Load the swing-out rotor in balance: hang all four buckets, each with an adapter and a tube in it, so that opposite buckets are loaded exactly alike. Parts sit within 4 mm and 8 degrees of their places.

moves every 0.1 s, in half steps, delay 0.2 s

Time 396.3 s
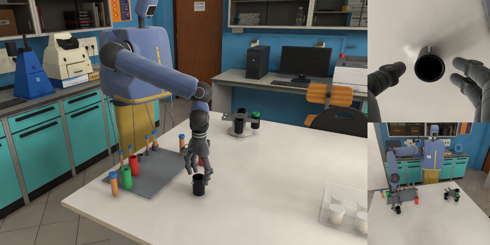C523 R513671510500600501447499585076t500450676i515549678m485549678e422550561

Rt500512500i500488500m500488500
Ri500488500m500488500
Ri500493500
Rt500508498i500493498m500493498
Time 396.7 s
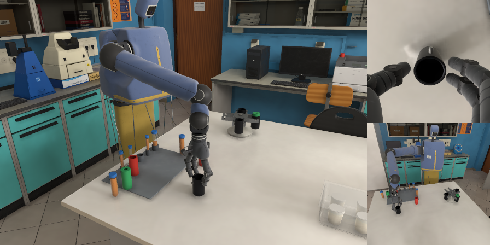C523 R513672510500600501447499585053t500462676i515537678m485537678e422551561

Rt500517495i500487497m500487497
Rt500525492i500482495m500481495
R501488503t500524492m500482495
R499474504t500525492i500481495m500480495
R501450520500506500500i500480495
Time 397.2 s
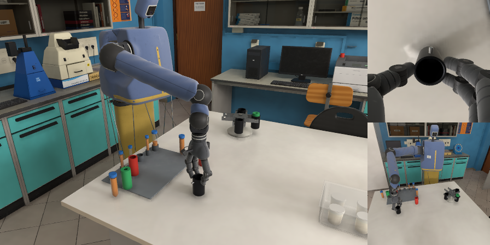C523 R513672510500600501447499585044t500467676i515533678m485533678e422551561

R502430547500518500500
R509418580500530500500
R517422608500536500500e487448508
R526432623502540501500e501446513
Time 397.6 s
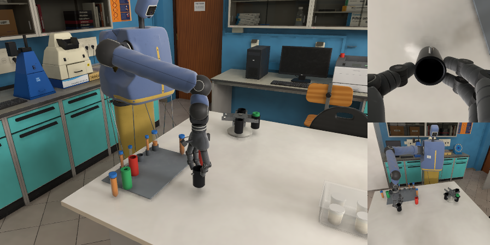C523 R514660518500600500457500590044t500467676i515533678m485533678e417544561

R533440630502544501500e515442517
R536448630502550501500e520454516
R537454631503552502500e529452522
R536460633504554501500e533462519
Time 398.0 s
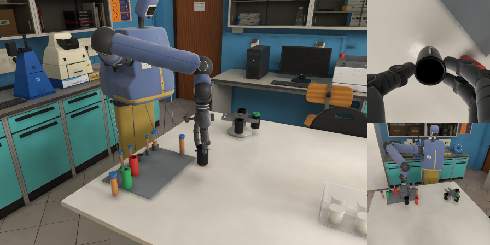C523 R520647544501600499488501599044t500467676i515533678m485533678e416531564

R537456635503558499500e534472518
R536458637502560501500e539464524
R538460637502560501500e547468527
R540464638503562499500e549484521
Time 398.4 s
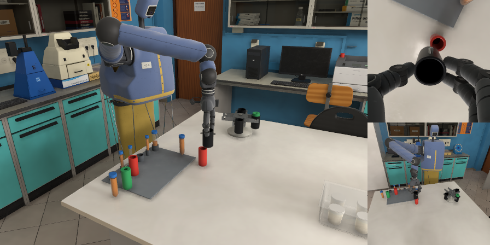C523 R527639571501600500529500596044t500467676i515533678m485533678e422523568

R542470639503562499500e552502516
R540476638503562499500e560484528
R540480638503562499500e566474537
R540482638503560499500e570462547
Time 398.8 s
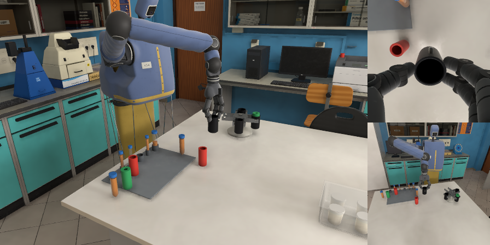C523 R535633599501600500567499574044t500467676i515533678m485533678e433518574

R542486642503560499500e575468550
R541490643503558499500e580488546
R545490641503556499500e582508543
R545492638503554499500e585518545
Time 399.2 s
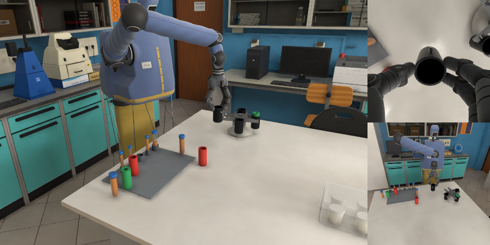C523 R544631628501600500592499539044t500467676i515533678m485533678e449511584

R545496638503550499500e587516553
R543502637501546498500e586488572
R540508635500542500500e584488576
R533518623500538500500e579512562
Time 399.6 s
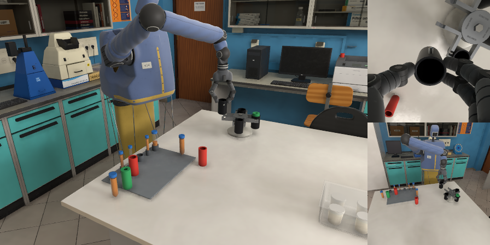C523 R553631656502600500600498503044t500467676i515533678m485533678e467511597

R527532600501534498500e566538542
R517538564501526498500e547540524
R506534531e526532508
R500520507e509520497
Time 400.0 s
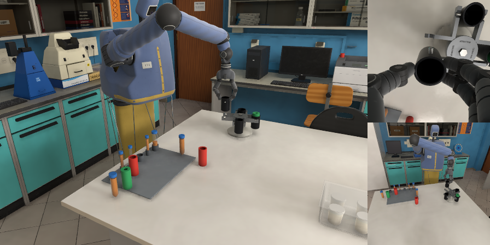C523 R559637677501600499598499478044t500467676i515533678m485533678e481516608

R498508503e502510494
hold
hold
hold
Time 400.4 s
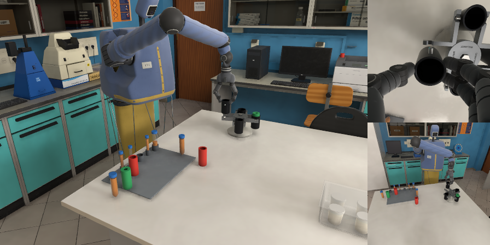C523 R559640678502600500597498477044t500467676i515533678m485533678e483518608

hold
hold
R502498504
R502498504
hold
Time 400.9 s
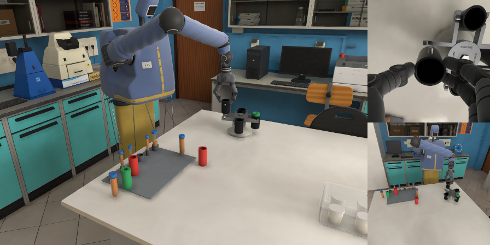C523 R559640678502600500597498477044t500467676i515533678m485533678e483518608

hold
R499502502500502500500
R500508500
R500516500
R499524502
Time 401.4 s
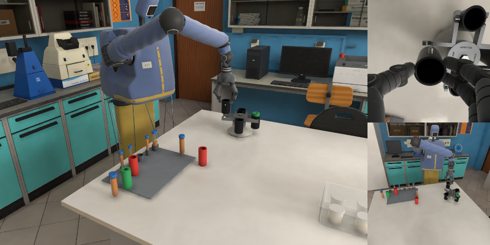C523 R559641678502600500597498476044t500467676i515533678m485533678e483519608

R498534506
R499540509
R499544504e515528503
R499546502
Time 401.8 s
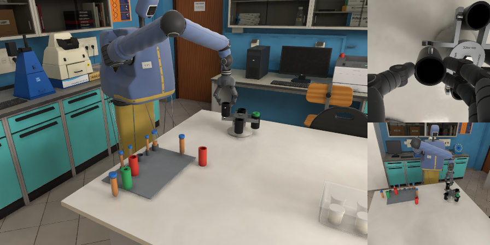C523 R559647678501600500597499476044t500467676i515533678m485533678e485524608

R499544502
R501540503
R499530502
R499522502
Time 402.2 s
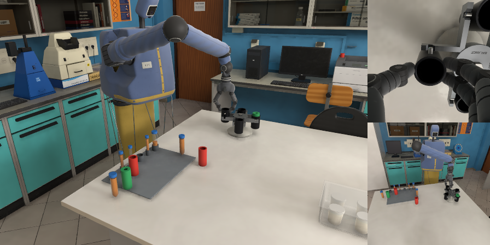C523 R559657678501600500597499476044t500467676i515533678m485533678e488529607

R499510502
hold
hold
hold
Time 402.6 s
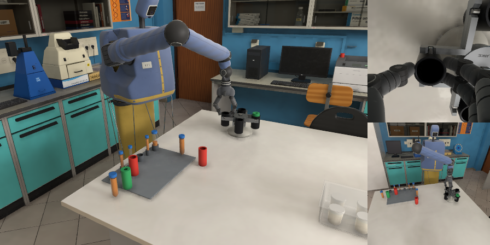C523 R559661678502600500597498476044t500467676i515533678m485533678e488532607

hold
Rt500518495i500485496m500485496
Rt500506499i500495499m500495499
Rt500499500i500501500m500501500
Rt500498500i500502500m500502500
Rt500497500i500503500m500503500
Rt500497500i500504500m500504500
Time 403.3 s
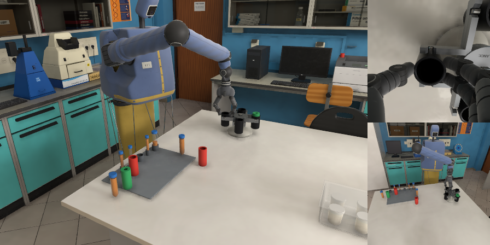C523 R559661678502600500597498476047t500465676i515534678m485535678e488532607

Rt500496500i500505500m500504500
hold
Ri500502500
hold
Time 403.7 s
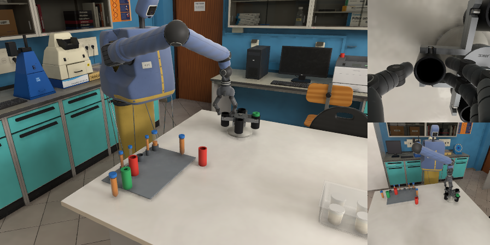C523 R559661678502600500597498476055t500461676i515538678m485539678e488532607

R501496503
R499486504
R497470501500498500500t500499500e492478502
R483450482499486502500
R467440459499474502500t500495500i500504500m500504500
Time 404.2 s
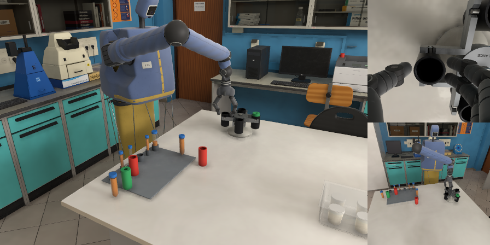C523 R559660678502600500597498476057t500460676i515539678m485539678e487530607

R444446429500464500500i500505500m500505500
R426464405500458500500i500504500m500504500e404460431
R414476394500452500500e395462427
R410482397501448503500e391468432
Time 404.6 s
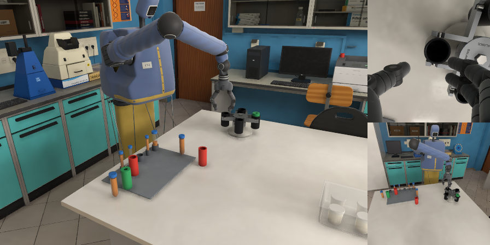C523 R551649667502600499600498497065t500456676i515543678m485543678e473520597

R414486399501446503500e391474436
R415492400499442502500e391480444
R415490397499438502500e389478447
R416492396499436502500e387482453
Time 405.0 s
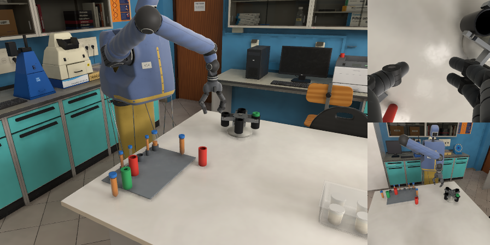C523 R533646644502600501594498534066t500455676i515544678m485544678e449513584

R417492394499434502500e385484459
R415496397499432502500e388490466
R416496398499432502500e392490471
R416496398499430502500e393492476
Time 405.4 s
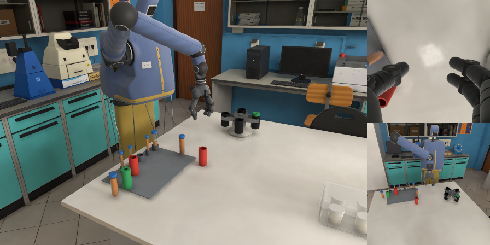C523 R515645622502600501568498573066t500455676i515544678m485544678e425509575

R418498397497428501500e395496480
R418498397497428501500e397500484
R415500397496428502500e401500489
R414500399496430502500e403502493
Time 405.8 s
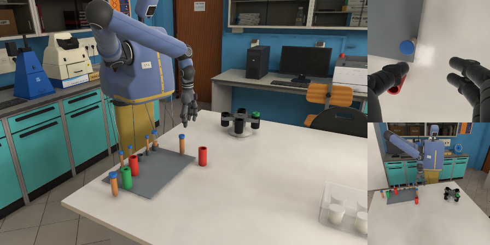C523 R498645599501600502523498597066t500455676i515544678m485544678e401508570

R413502396497430501500e407504495
R415502397499432502500e410504498
R416504398499434502500e420506501
R421504399497436501500e418524496
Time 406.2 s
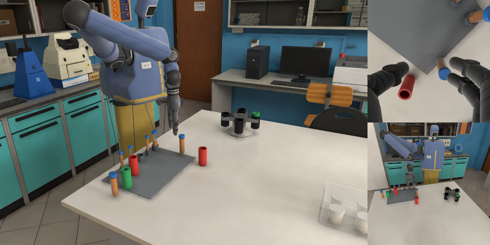C523 R479646577501600502473499596066t500455676i515544678m485544678e381508569

R419504398497438501500e404566481
R418508397497440501500e396604471
R414512394497442501500e402610478
R414512394497446501500e423576492
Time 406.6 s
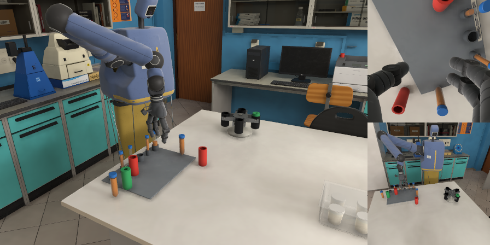C523 R462647555500600502433499574066t500455676i515544678m485544678e360520566

R419514398496452502500e446540502
R424516401496454502500e462524503
R433518417496458502500e467538499
R444520433497464501500e471542497
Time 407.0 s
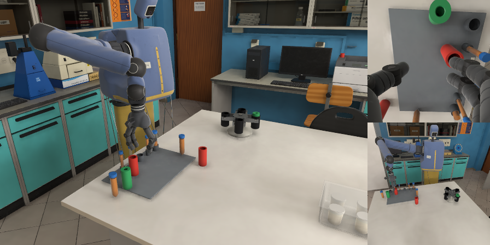C523 R445651533500600501410500544066t500455676i515544678m485544678e347531566

R461522457497478501500e481534497
R480518477e495518497
R492510494
R499500502
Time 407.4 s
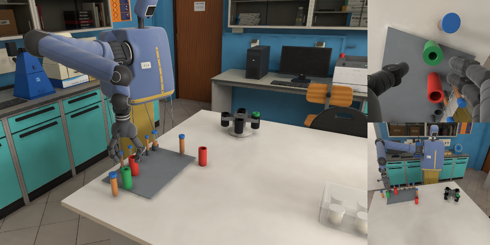C523 R434656520500600501403500523066t500455676i515544678m485544678e342537566

hold
hold
hold
hold
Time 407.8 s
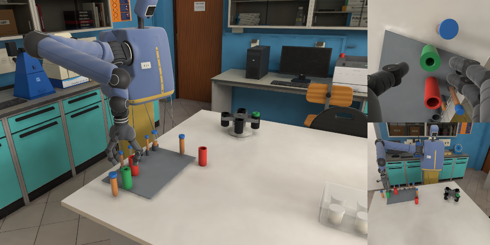C523 R434657519500600500403500524066t500455676i515544678m485544678e342537566

hold
R502496504
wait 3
R499512502
R499528502
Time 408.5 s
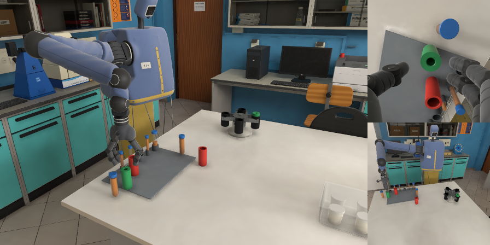C523 R434657519500600500403500524066t500455676i515544678m485544678e342537566

R499534502
R499530502t500504500i500496500m500496500
R499522504t500503500i500497500m500497500e499526494
R498516506t500510499i500492499m500492499e499522494
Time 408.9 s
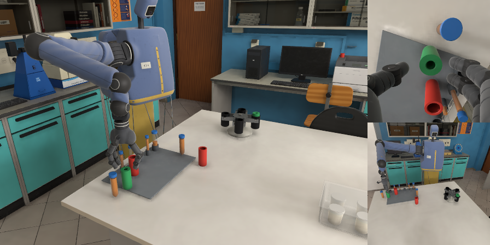C523 R434663519499600500403499524066t500455676i515544678m485544678e343540565

R499506504t500506500i500494500m500494500
Rt500511500i500488500m500488500
Rt500511501i500489501m500489501
Rt500511500i500488500m500488500
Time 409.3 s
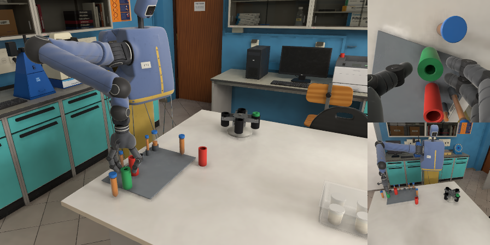C523 R433666519499600500403499524051t500463676i515536678m485536678e343542564

Rt500508498i500494498m500494498
Rt500516494i500488496m500488496
Rt500524490i500482493m500482493
R501494503
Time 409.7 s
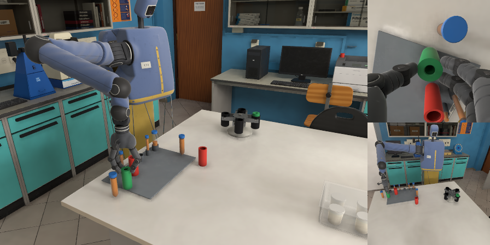C523 R434666519500600500403499524035t500471677i515528678m485528678e343542564

R501480503t500523491i500480494m500481494
R502462504
R503432507
R506406513
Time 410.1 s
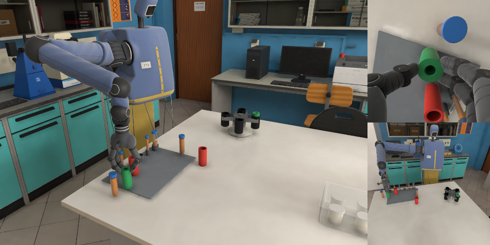C523 R434664519500600500403500524032t500473676i515528677m485527677e342541565

R524390536e503458509
R546392560e519452508
R564408581e534454503
R575428593e544462498
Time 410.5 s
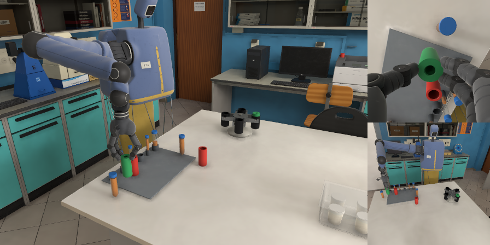C523 R437646523500600500403500524032t500473676i515527678m485527677e341533567

R582446601e555464493
R587458604e563466492
R589464608e572448500
R587470611e576442505
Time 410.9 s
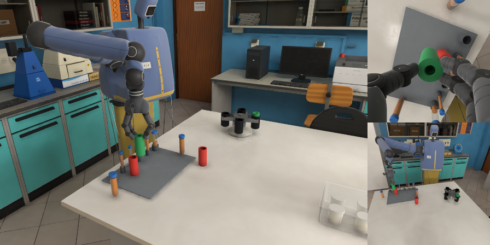C523 R452632542499600499403500524032t500473676i515527678m485527677e351524567

R583472613e577452504
R583476613e579468500
R587478611503500499500e587474500
R591480609e595476501
